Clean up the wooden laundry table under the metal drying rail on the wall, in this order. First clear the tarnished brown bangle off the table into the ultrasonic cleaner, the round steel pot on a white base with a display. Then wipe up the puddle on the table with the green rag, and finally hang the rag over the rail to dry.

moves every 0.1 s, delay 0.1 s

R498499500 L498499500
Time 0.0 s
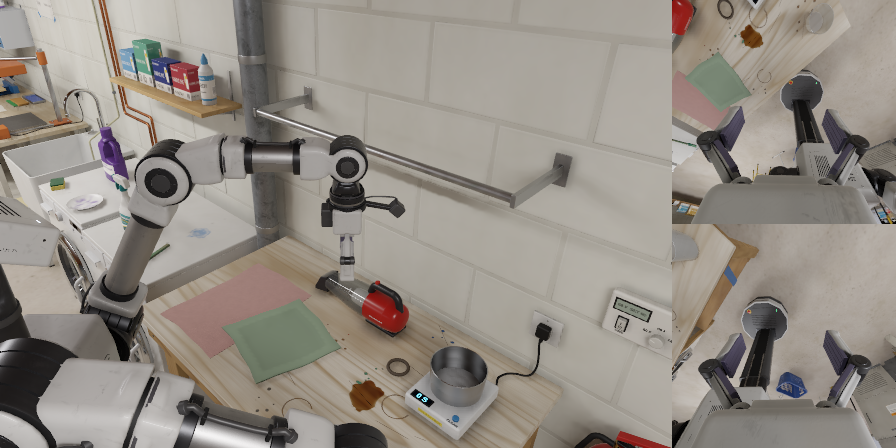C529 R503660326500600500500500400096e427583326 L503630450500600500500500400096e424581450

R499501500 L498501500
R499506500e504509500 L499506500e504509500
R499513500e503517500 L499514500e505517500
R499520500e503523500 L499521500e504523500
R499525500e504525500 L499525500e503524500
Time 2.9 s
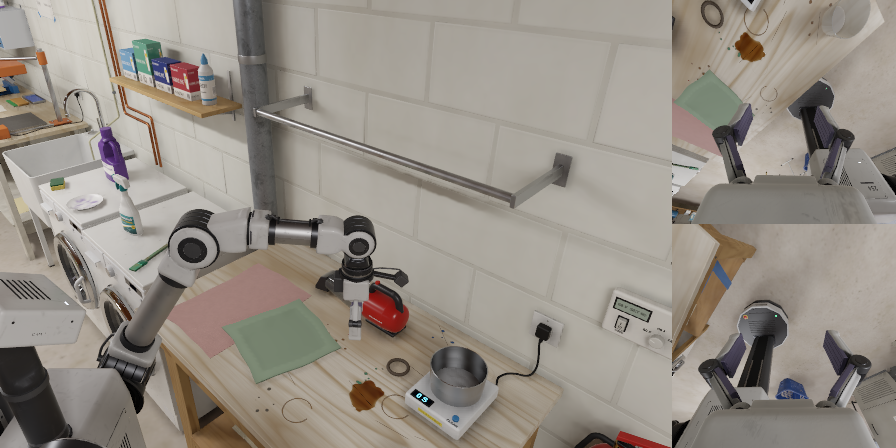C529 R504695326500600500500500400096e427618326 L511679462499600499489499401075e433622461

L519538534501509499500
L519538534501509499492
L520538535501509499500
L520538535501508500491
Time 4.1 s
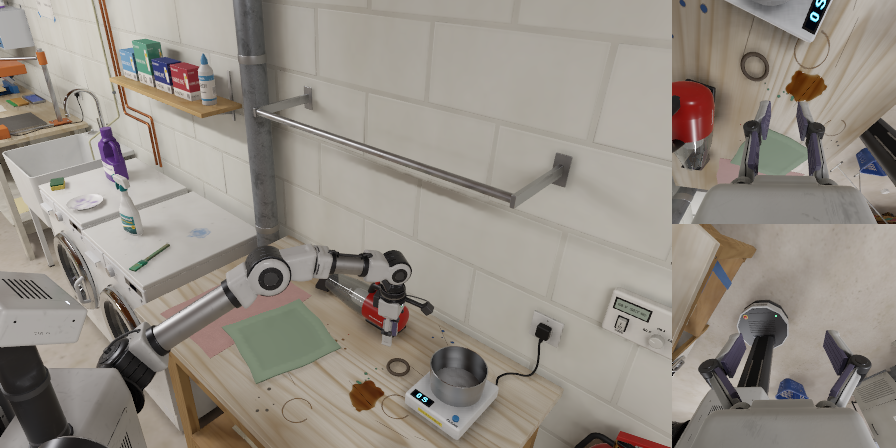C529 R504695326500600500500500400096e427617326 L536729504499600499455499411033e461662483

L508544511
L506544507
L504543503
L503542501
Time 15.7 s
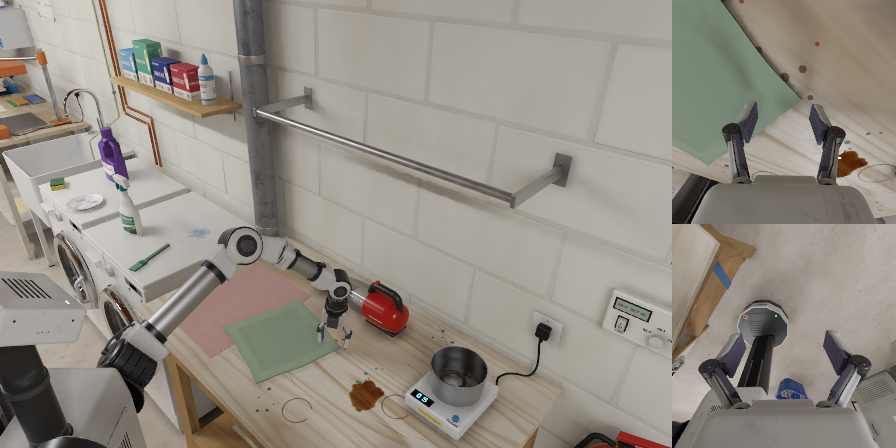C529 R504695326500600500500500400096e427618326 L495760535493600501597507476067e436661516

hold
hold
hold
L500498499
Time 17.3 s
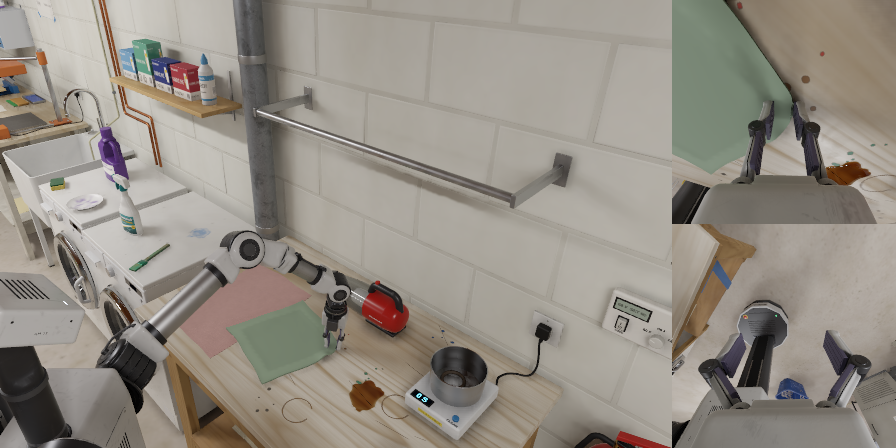C529 R503695326500600500500500400096e428618326 L495764537494600502597507478032e437664516

L499499499500500500490
L499500499500500500491
L499501499501500500491
L498501499501500500490
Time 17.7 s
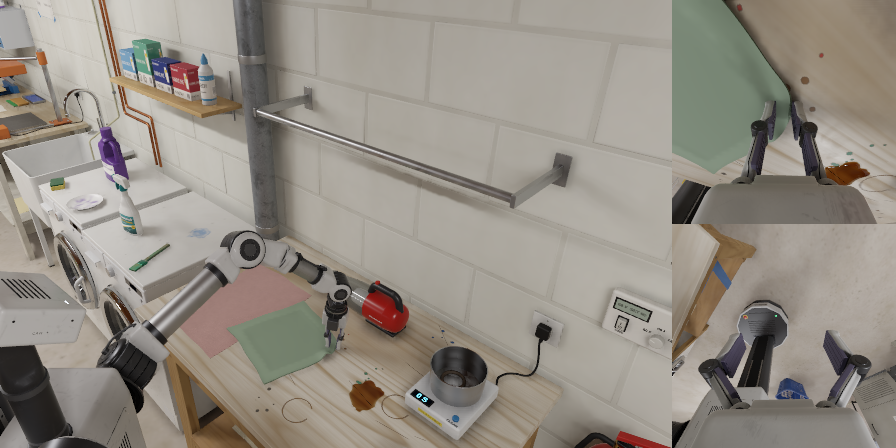C529 R504695326500600500500500400096e428618326 L495764538493600502597507478016e437664516

L499500498500500499495
L499501498500500499495
L499501499500500500500
hold
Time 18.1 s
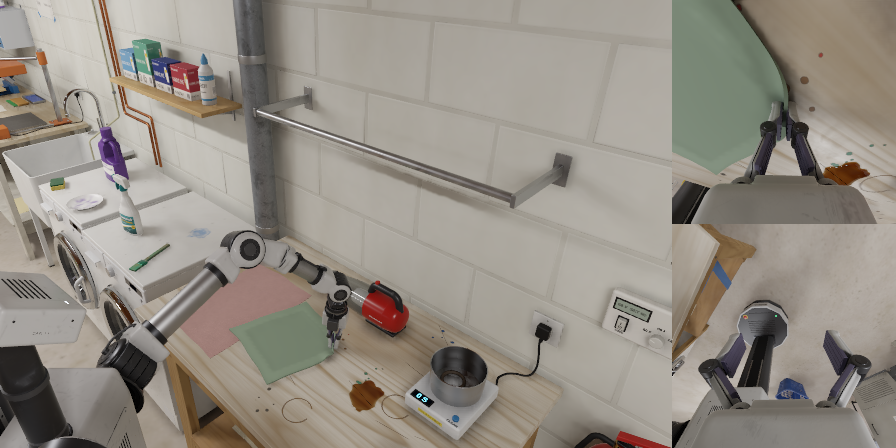C529 R503695326500600500500500400096e428618326 L495764537494600502597507478004e437664516

hold
hold
L500500498
L507500491500500499500
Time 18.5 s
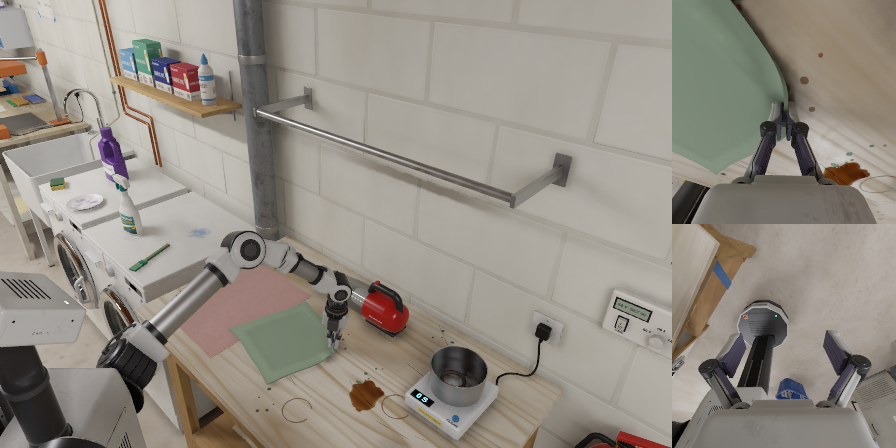C529 R503695326500600500500500400096e428618326 L495764537493600502597507478004e438664516

L514501483
L520501477499500498500
L522501475
L522501475499500498500
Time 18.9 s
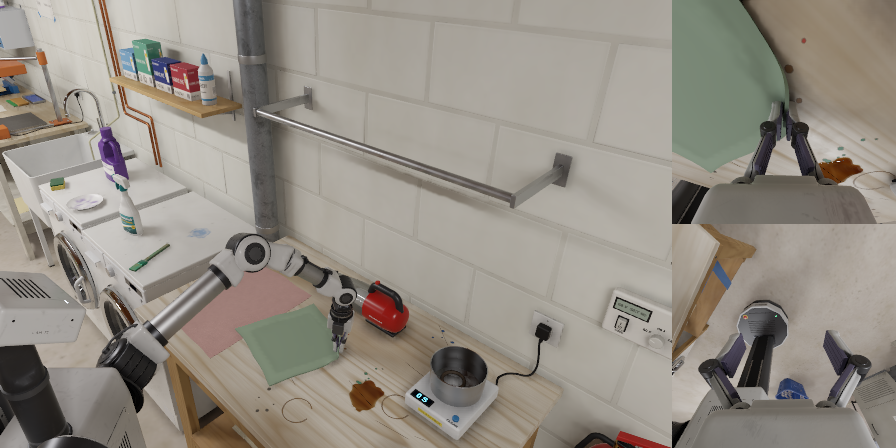C529 R503695326500600500500500400096e428618326 L502764531494600501597506478004e444664510

L522501476
L521501476500500498500
L522501476500500497500
L522500475499500497500
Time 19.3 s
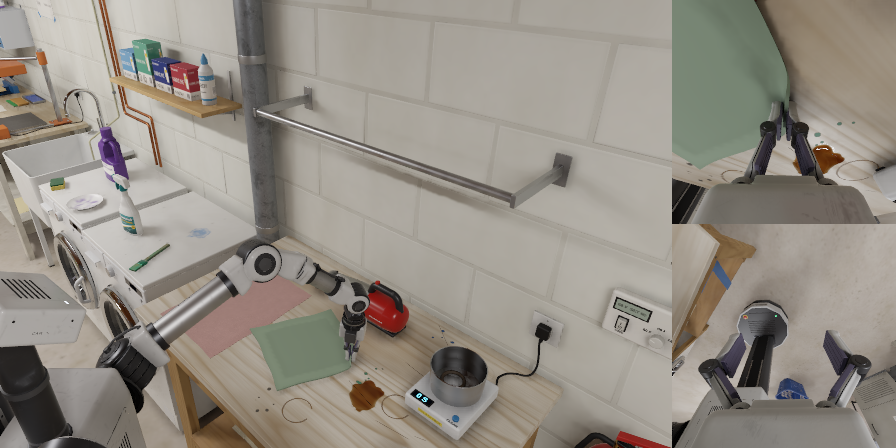C529 R503695326500600500500500400096e428618326 L511764522496600502597504478004e451664501

L522501475
L521501476499501498500
L522500475
L521500475499502498500
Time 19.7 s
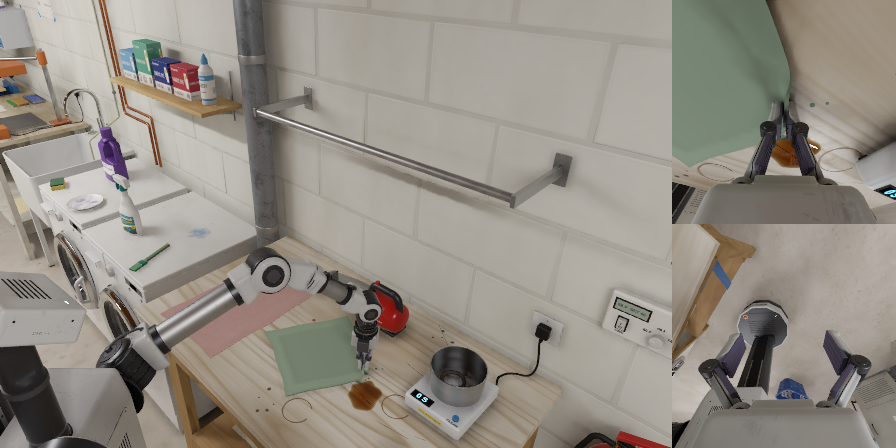C529 R503695326500600500500500400096e427618326 L520764513498600501597502477004e458667493

L520500474499503498500
L517500473499506498500
L513500471500509499500
L505500470500512499500
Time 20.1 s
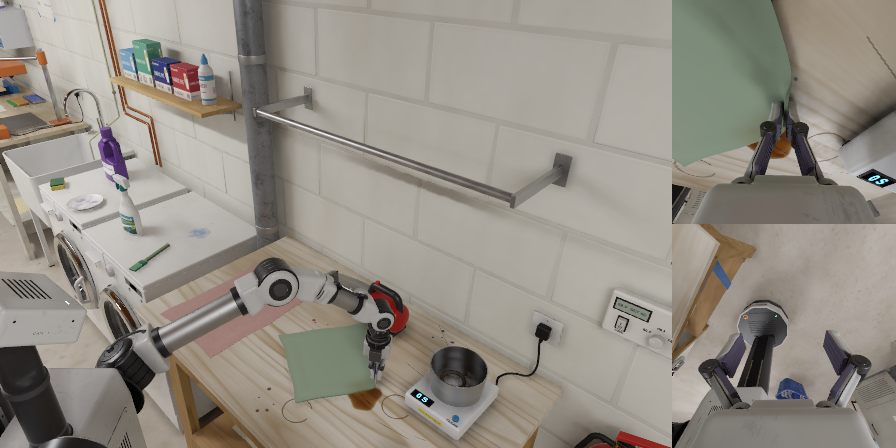C529 R504695326500600500500500400096e427617326 L528764502500600500595500469004e462669485

L495500472500513499500
L482500478499512500500
L473500485499510500500
L468500490499508500500
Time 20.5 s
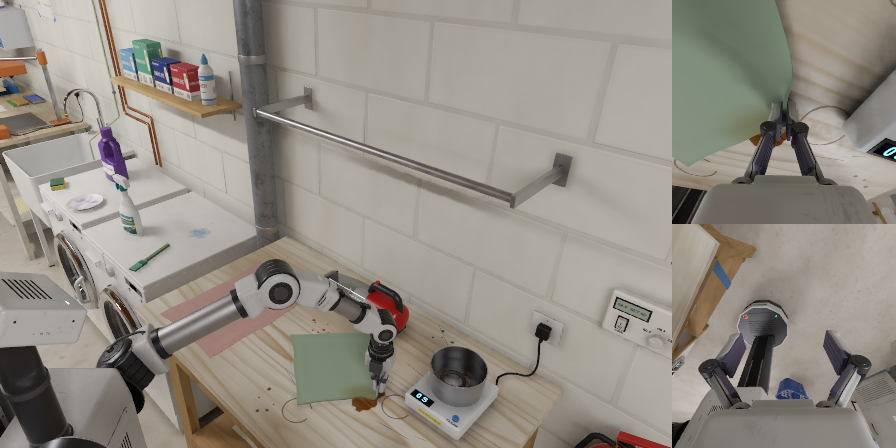C529 R504695326500600500500500400096e427617326 L525764493500600500590500456004e461662482

L469500491500508500500
L480500487500509500500
L493501482500511501500
L509500481500510501500
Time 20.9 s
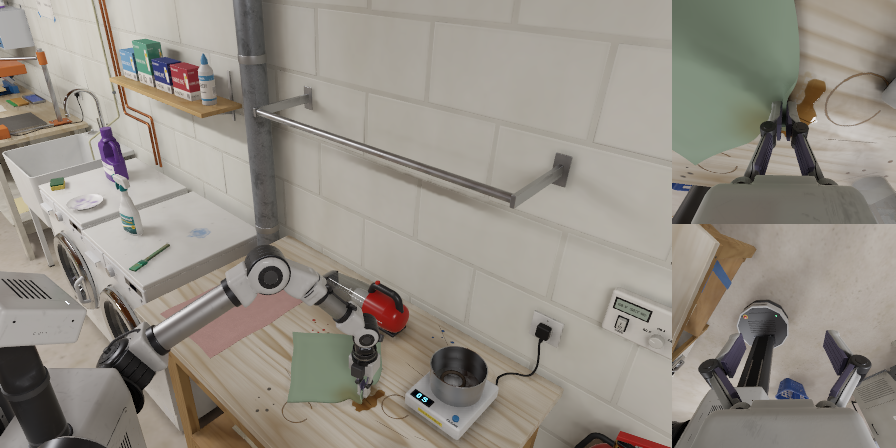C529 R503695326500600500500500400096e427617326 L516764489501600500584499446004e458656482

L521500481500508501500
L525500481499507500500
L522501479499507500500
L509500476500508499500
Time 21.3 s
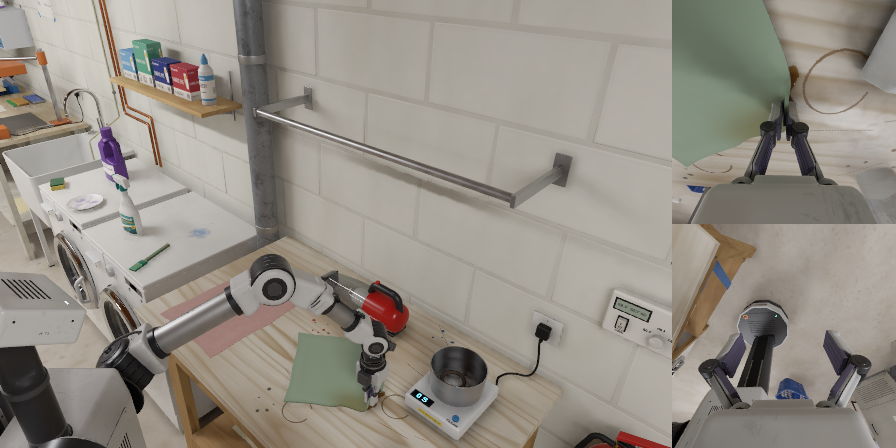C529 R504695326500600500500500400096e427617326 L524764482500600500577500436004e463660474

L496500473500508499500
L488500471500508499500
L488500470499508500500
L497500470499508500500
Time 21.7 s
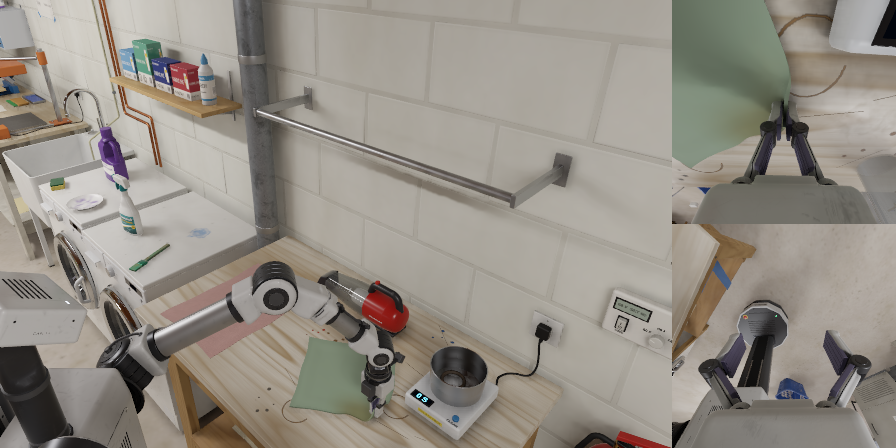C529 R503695326500600500500500400096e427617326 L523764472500600501570500428004e463657466

L506500471499507500500
L512500471500506500500
L513500475500505500500
L509501484
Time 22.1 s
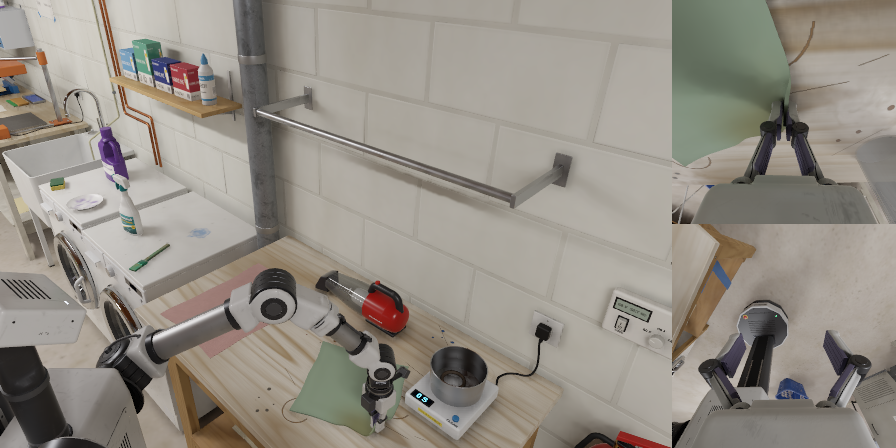C529 R504695326500600500500500400096e427617326 L526764460500600501563501422004e465659457

L503500493
hold
hold
hold
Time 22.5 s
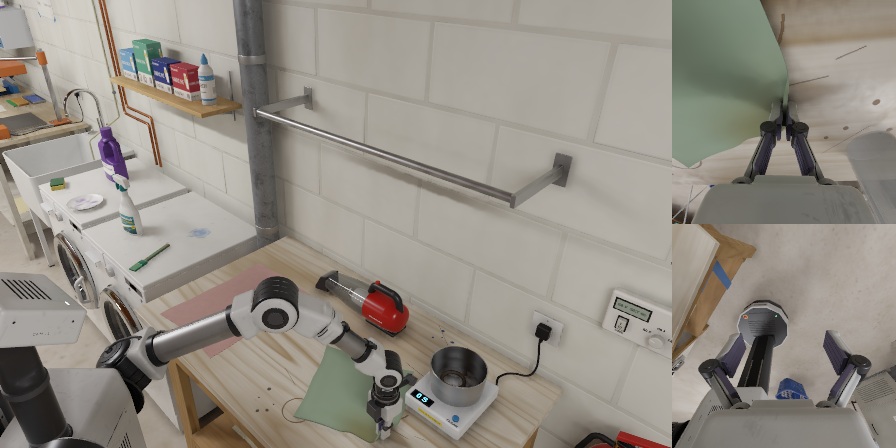C529 R503695326500600500500500400096e427617326 L527764458500600500562500421004e465659456

R499498499 L499499499
R499494500e504497500 L499495499e502499500
R499488500e504491500 L499489499e502493500
R498482500e504484500 L499482499e502487500
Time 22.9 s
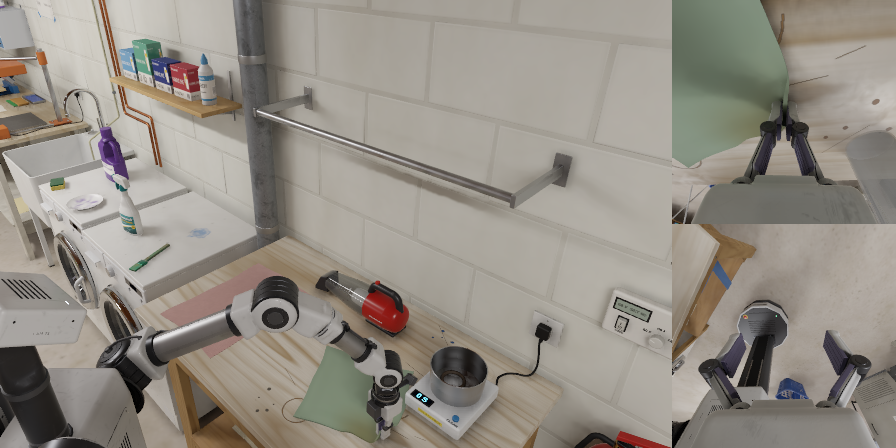C529 R504694326500600500500500400096e427615326 L527763458500600500562500421004e465657456

R498477500e504481500 L499477500e502482500
R498473500e504479500 L499471500e501479500
R498472500e503479500 L499470500e500478500
R499474500e504480500 L499474500e501480500
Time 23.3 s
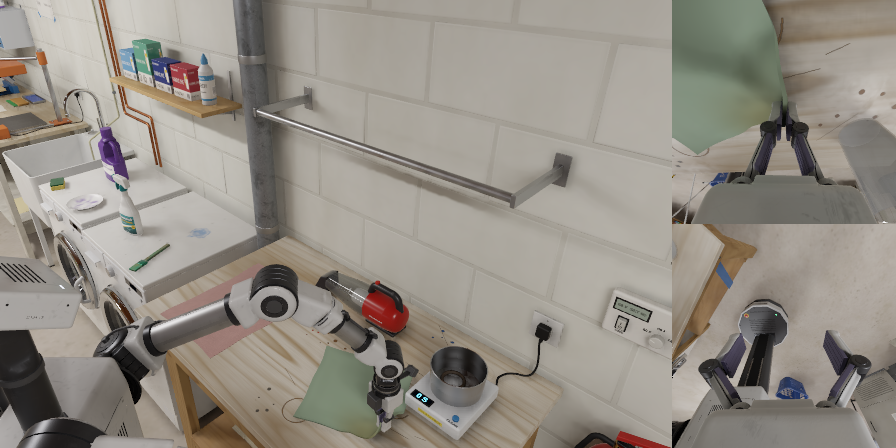C529 R503683326500600500500500400096e427606326 L527751458500600500562500421004e465647456

R499477499e505480500 L499477500e502482500
R499478499e505480500 L499477500e502482500
R499479500e505481500 L499478499e502482500
R498478500e504481500 L498478499e502482500
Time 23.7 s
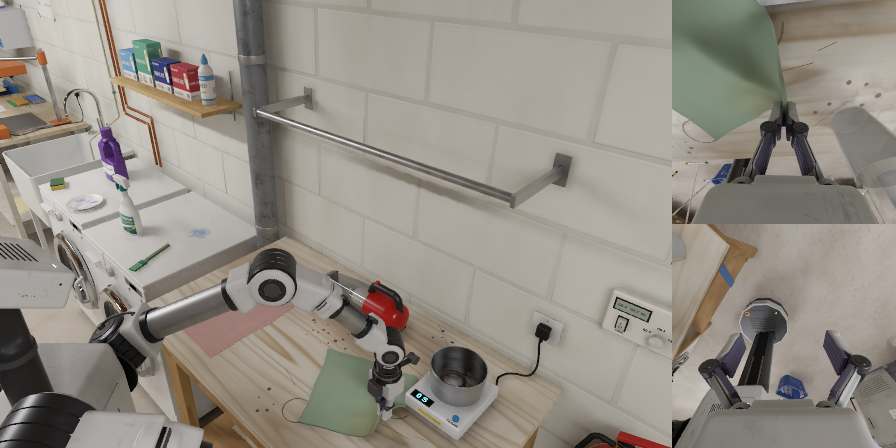C529 R504674326500600500500500400096e427597326 L527742458500600500562500421004e465638456

R498477500e504481500 L498477500e502482500
R498478500e505481500 L499477500e502483500
R499478500e505481500 L499477500e502483500
R499478500e505481500 L499478500e502483500
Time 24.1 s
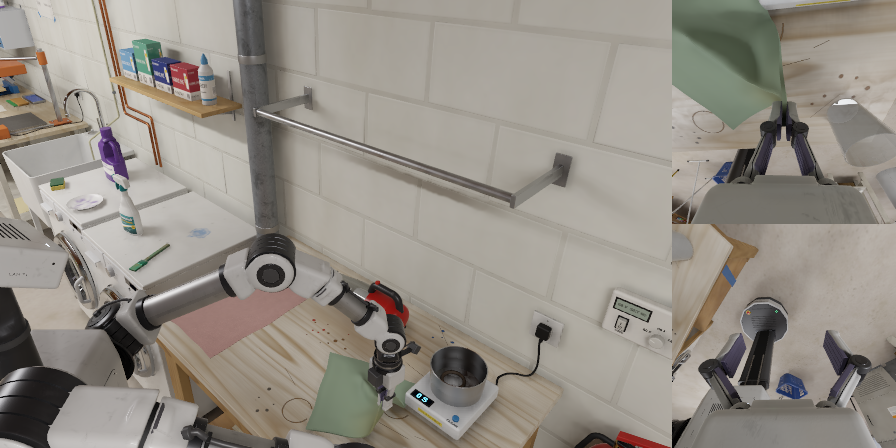C529 R503665326500600500500500400096e427588326 L527733458500600500562500421004e465630456

R499478499e505481500 L499478500e502482500
R498478499e505481500 L498478500e502483500
R498478500e505481500 L498477499e502482500
R498478500e505481500 L499477499e502482500
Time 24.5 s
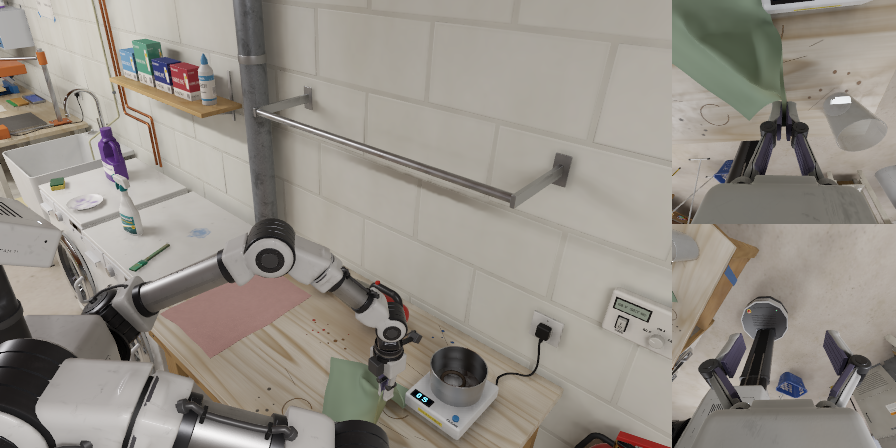C529 R504657326500600500500500400096e427579326 L527726458500600500562500421004e465621456

R498478500e505481500 L499477500e502483500
R499481500e506481500 L499480500e503484500
R499486500e507484500 L498485500e504488500
R498492500e506491500 L499492500
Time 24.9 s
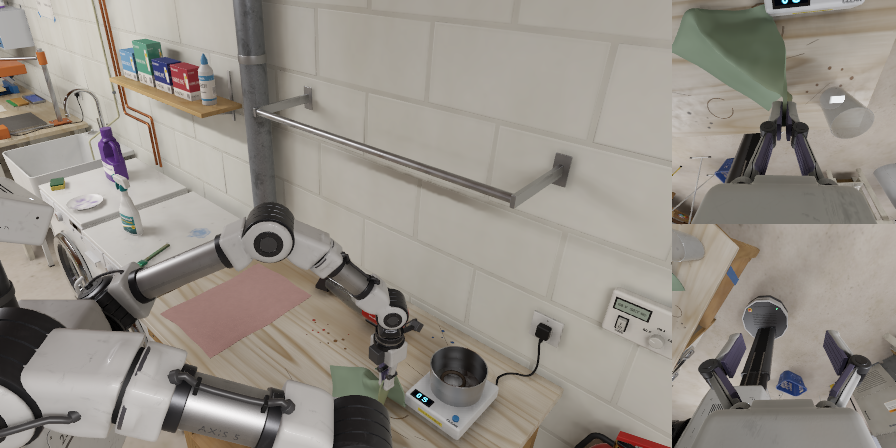C529 R504649326500600500500500400096e427571326 L527718458500600500562500421004e465613456

L499497500
hold
hold
hold
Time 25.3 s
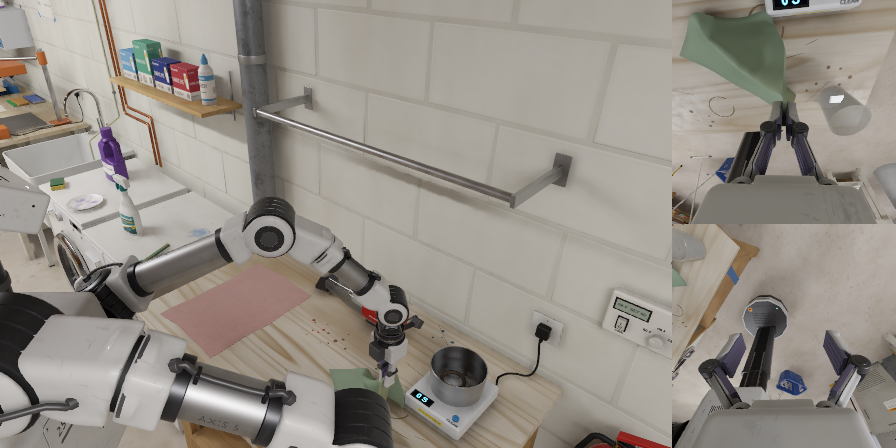C529 R504648326500600500500500400096e427570326 L528717458500600500562500421004e466612456

hold
hold
R499499499
hold
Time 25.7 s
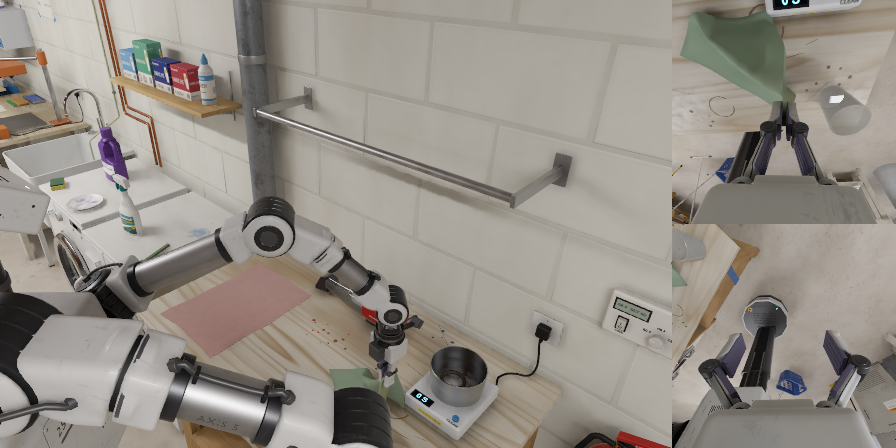C529 R503648326500600500500500400096e427570326 L527717458500600500562500421004e465612456

hold
L497496501
L492485510
L487472521
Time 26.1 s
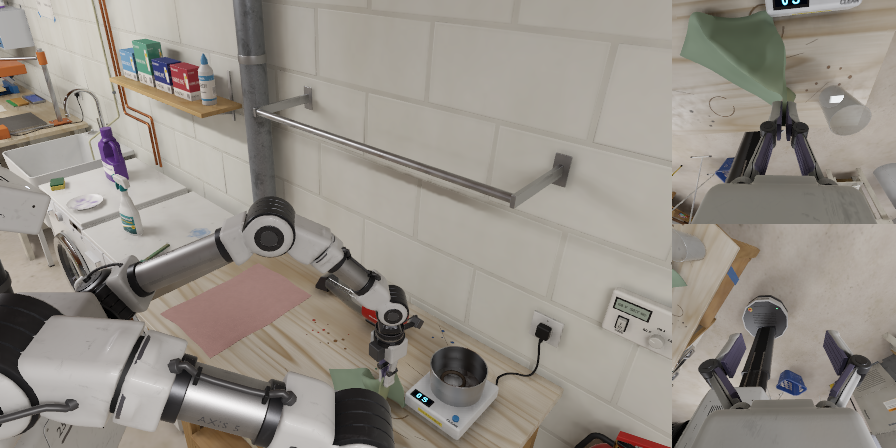C529 R504648326500600500500500400096e427570326 L527715459500600500562500421004e464610457

L484463528
L482460531
L482460532
L482459532500499501500
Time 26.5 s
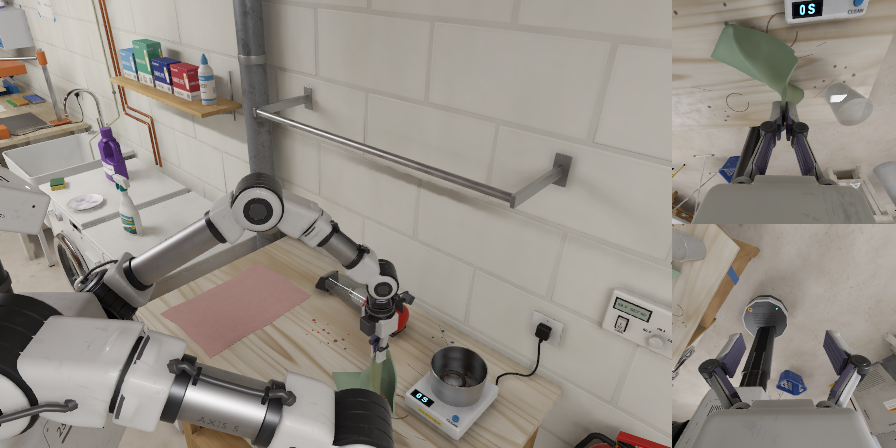C529 R503648326500600500500500400096e427570326 L520700471501600500562499421004e456598468

L482459531
L482459531
L482460531
L481459531501499500500
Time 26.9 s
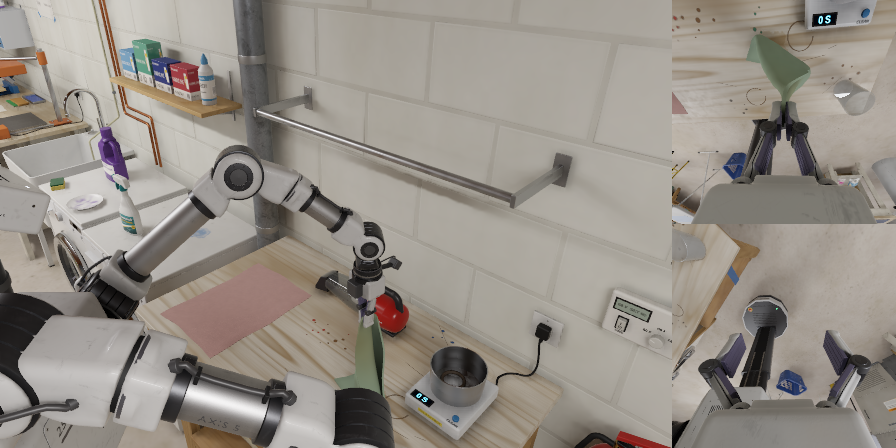C529 R504648326500600500500500400096e427570326 L514686482500600499562499422004e444589479

L481459531
L481458532
L482459531
L483462529500499501500
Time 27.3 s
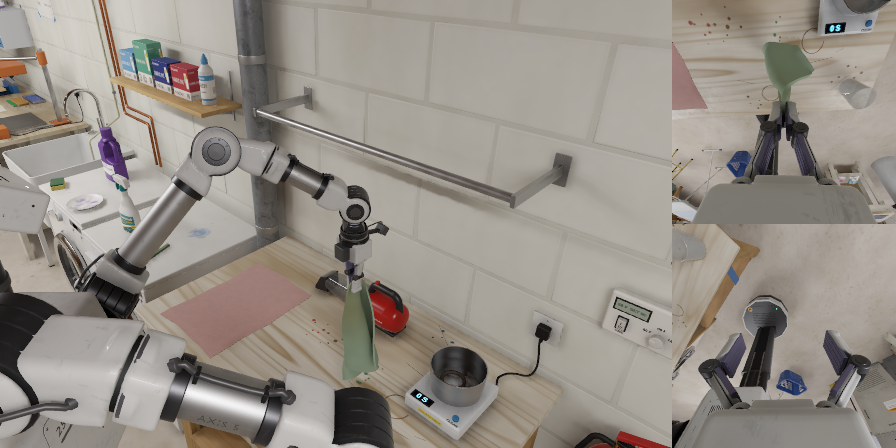C529 R503648326500600500500500400096e427570326 L507670495501600499563499422004e432584490

L486468523
L489475518
L492483512
L494488508
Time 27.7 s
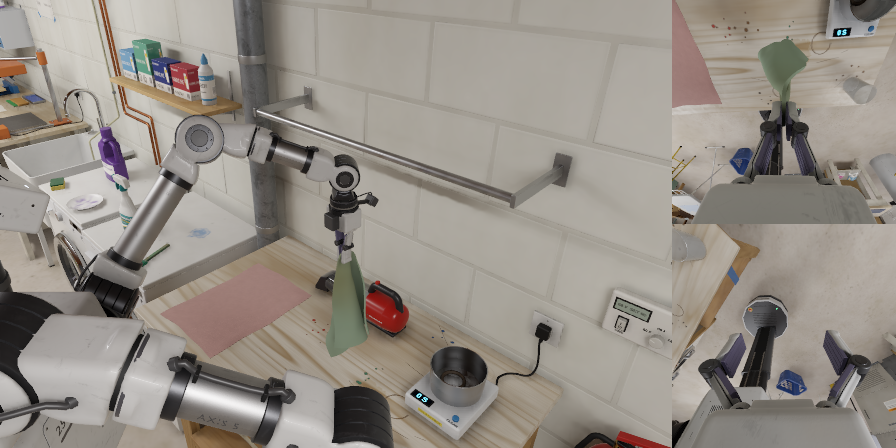C529 R503648326500600500500500400096e427570326 L502658504501600499564499423004e425582496

L496493503
hold
hold
hold
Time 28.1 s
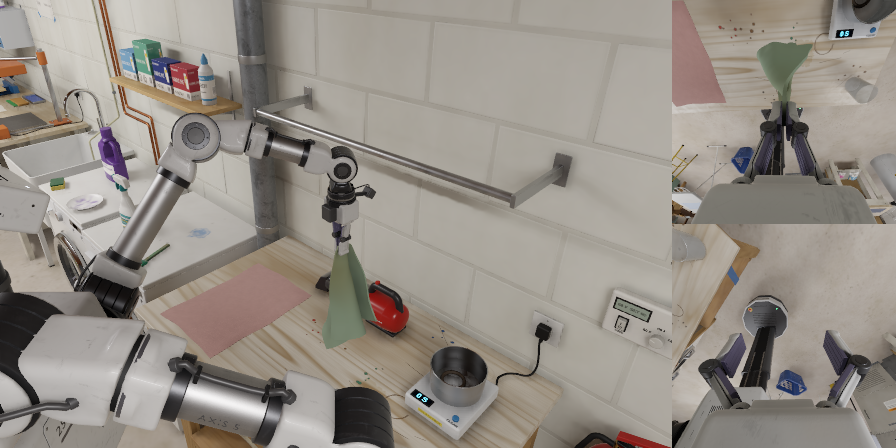C529 R504648326500600500500500400096e427570326 L501656506500600499564499423004e425582496

hold
hold
hold
hold
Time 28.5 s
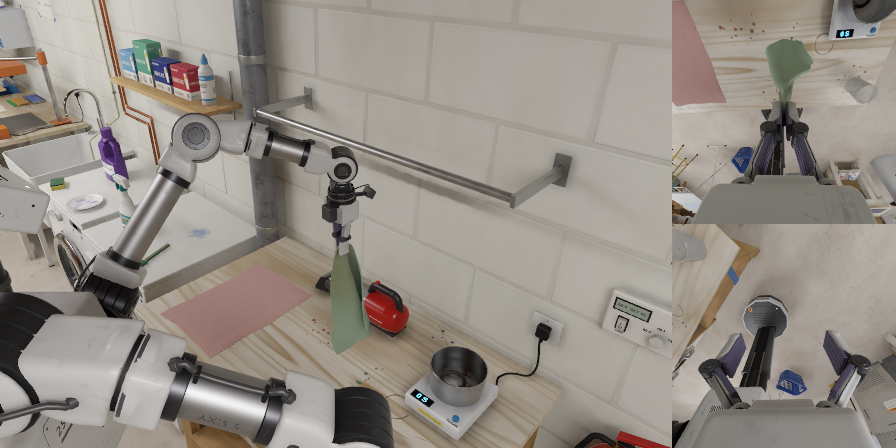C529 R504648326500600500500500400096e427570326 L501656506500600499564499423004e425582496

hold
hold
hold
hold
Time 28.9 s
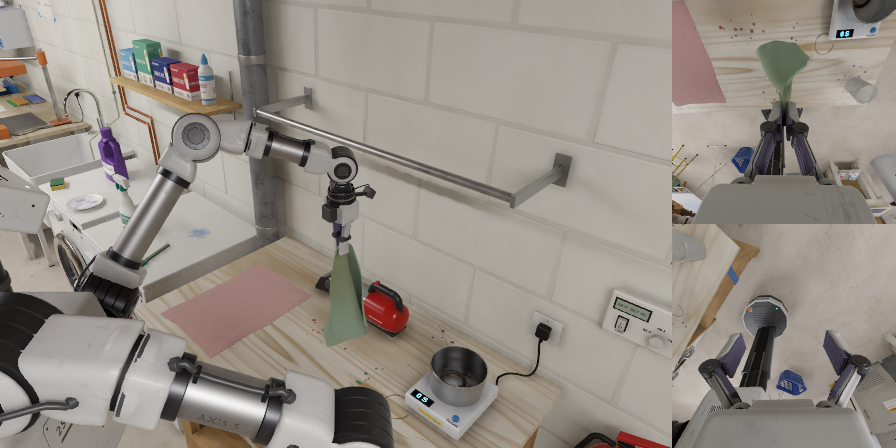C529 R504648326500600500500500400096e427570326 L501656506500600499564499423004e425582496

hold
hold
hold
hold
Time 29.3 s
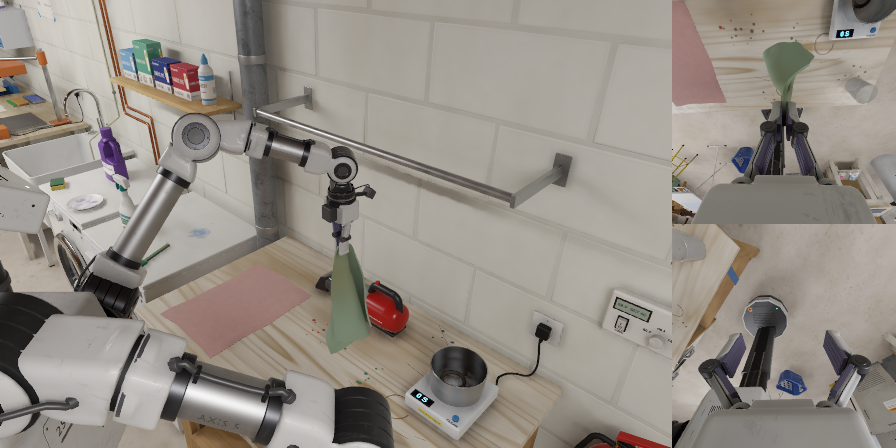C529 R504648326500600500500500400096e427570326 L501656506500600499564499423004e425582496

hold
hold
hold
hold
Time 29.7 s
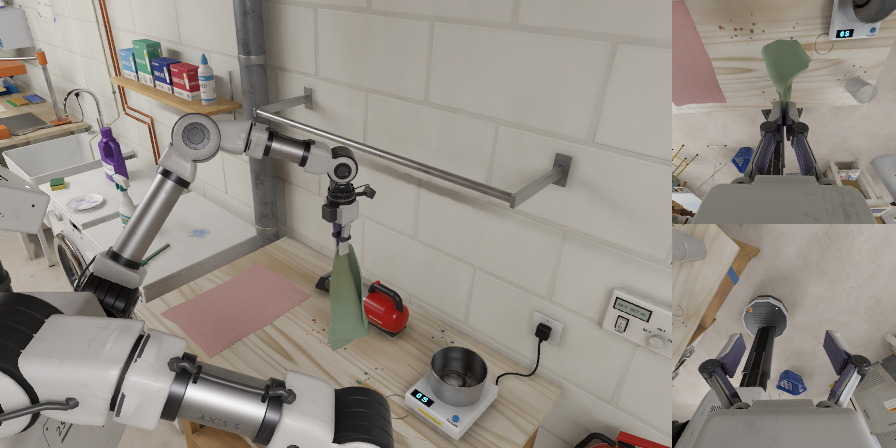C529 R504648326500600500500500400096e427570326 L501656506500600499564499423004e425582496

hold
hold
hold
hold
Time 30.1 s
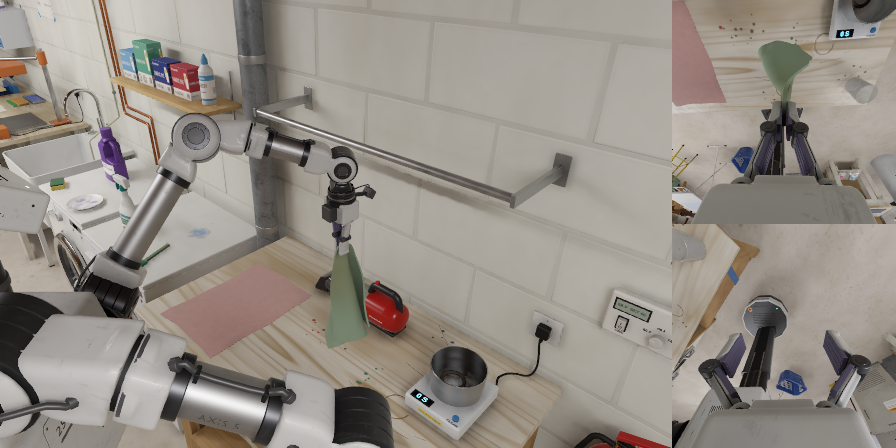C529 R504648326500600500500500400096e427570326 L501656506500600499564499423004e425582496

hold
hold
hold
hold
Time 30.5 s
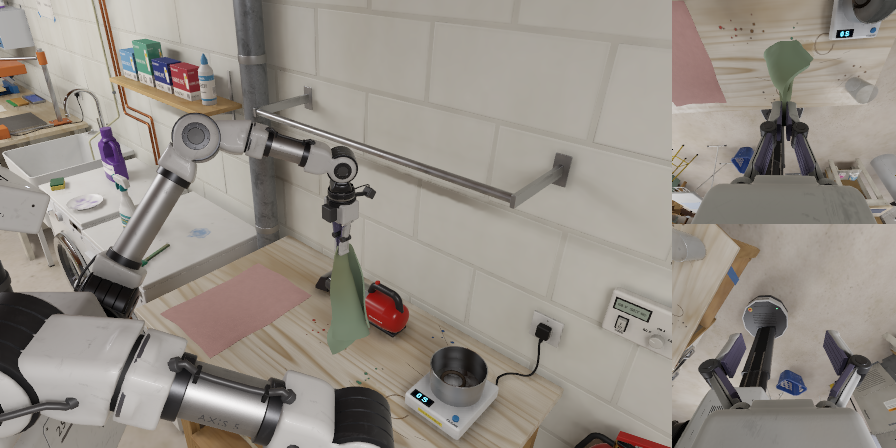C529 R504648326500600500500500400096e427570326 L501656506500600499564499423004e425582496

hold
hold
hold
hold
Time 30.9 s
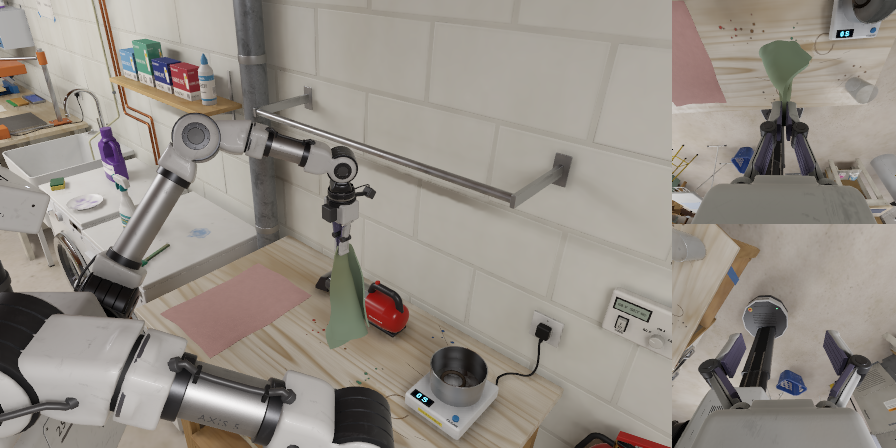C529 R504648326500600500500500400096e427570326 L501656506500600499564499423004e425582496

hold
hold
hold
hold
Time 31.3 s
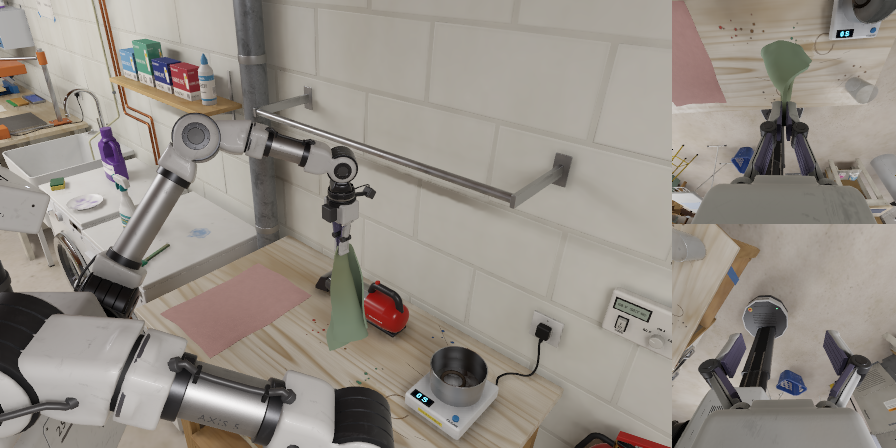C529 R504648326500600500500500400096e427570326 L501656506500600499564499423004e425582496

hold
hold
hold
hold
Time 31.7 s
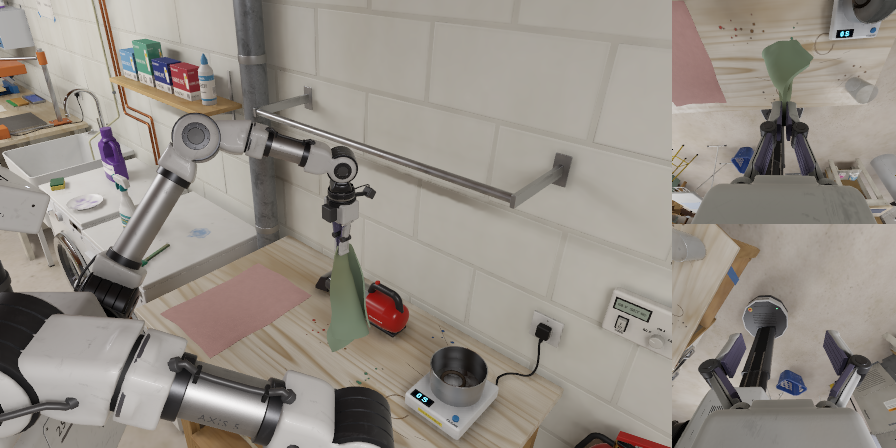C529 R504648326500600500500500400096e427570326 L501656506500600499564499423004e425582496

hold
hold
hold
hold
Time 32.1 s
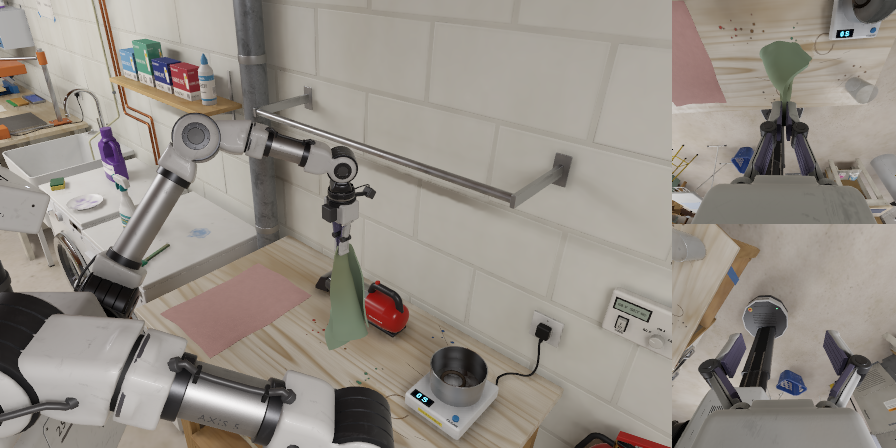C529 R504648326500600500500500400096e427570326 L501656506500600499564499423004e425582496

hold
hold
hold
hold
